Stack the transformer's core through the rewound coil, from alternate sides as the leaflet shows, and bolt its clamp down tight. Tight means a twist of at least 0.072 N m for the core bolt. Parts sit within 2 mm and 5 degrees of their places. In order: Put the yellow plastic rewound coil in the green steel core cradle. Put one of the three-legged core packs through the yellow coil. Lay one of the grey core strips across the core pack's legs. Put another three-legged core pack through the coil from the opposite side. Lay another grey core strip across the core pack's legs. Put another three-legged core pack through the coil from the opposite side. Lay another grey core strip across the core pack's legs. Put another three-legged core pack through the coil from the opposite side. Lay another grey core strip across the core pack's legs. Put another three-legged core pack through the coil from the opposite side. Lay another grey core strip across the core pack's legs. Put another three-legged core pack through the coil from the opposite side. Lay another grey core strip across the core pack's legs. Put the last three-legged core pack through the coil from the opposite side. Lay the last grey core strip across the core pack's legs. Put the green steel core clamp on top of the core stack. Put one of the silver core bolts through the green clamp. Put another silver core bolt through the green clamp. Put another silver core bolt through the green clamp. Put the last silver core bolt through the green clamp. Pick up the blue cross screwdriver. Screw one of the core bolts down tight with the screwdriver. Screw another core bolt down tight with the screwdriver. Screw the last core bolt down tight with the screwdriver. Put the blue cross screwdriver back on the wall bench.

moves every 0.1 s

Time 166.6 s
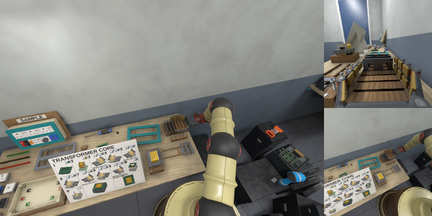C549 R523714394403500474474499597102e574625358

hold
hold
R499498499500500500489
hold
hold
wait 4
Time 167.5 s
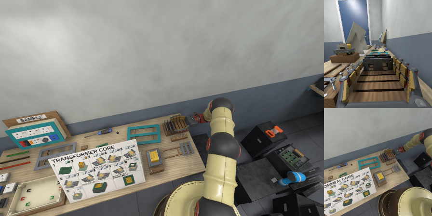C549 R523714394403500474474499597096e574625358

hold
R500498498500500500495
hold
hold
hold
R499492499
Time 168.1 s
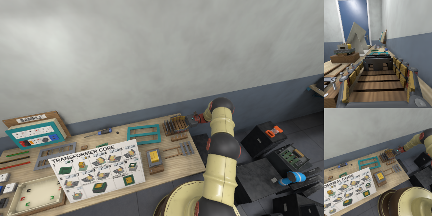C549 R523714394403500474474499597096e574625358

R499485499
R500480499
R500479498
R501473496
R501467493500500500500
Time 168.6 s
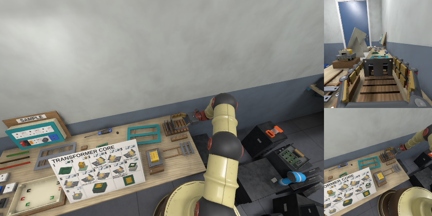C549 R523705393403500474474500597096e574616356

R500465488
R498468483501500499500
R494475477501499496500
R490481473502499492500
R488485469503499490500
